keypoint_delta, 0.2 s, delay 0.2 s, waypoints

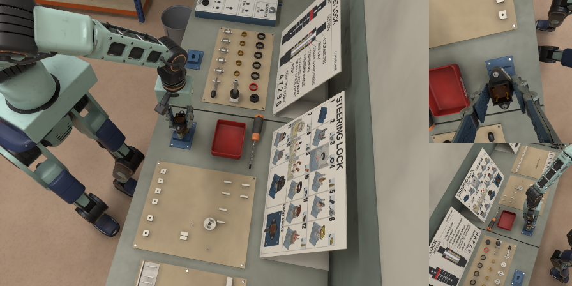R -107 856 557, 0 100 0, -99 0 12, 43. Base. Camera 1768, 0 87 49, 100 0 0

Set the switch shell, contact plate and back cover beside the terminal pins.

R502509408489501503508500501 B500500500
